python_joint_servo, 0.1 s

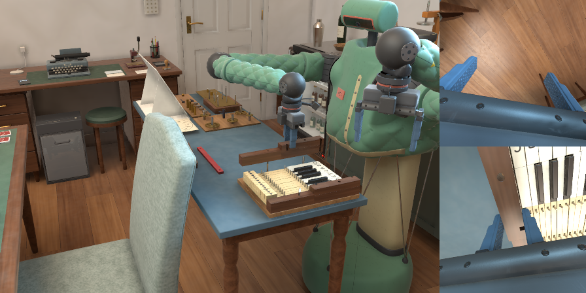R joints 96 7 -85 110 -83 93 -77, 543 226 949, 0 0 -100, 0 100 0, 31. L joints 149 82 -122 91 98 -116 48, 597 752 1165, 0 0 -100, -64 77 0, 110. Torso joints 523. Camera 1269 1499 1557, -31 -86 -39, -94 35 -2
right.servo_j([1.676, 0.127, -1.491, 1.913, -1.448, 1.620, -1.349])
right.gripper.move(0.031)
left.servo_j([2.602, 1.432, -2.125, 1.587, 1.702, -2.026, 0.843])
left.gripper.move(0.110)
torso.move(0.523)

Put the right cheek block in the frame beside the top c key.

right.servo_j([1.670, 0.133, -1.492, 1.919, -1.460, 1.608, -1.349])
right.gripper.move(0.000)
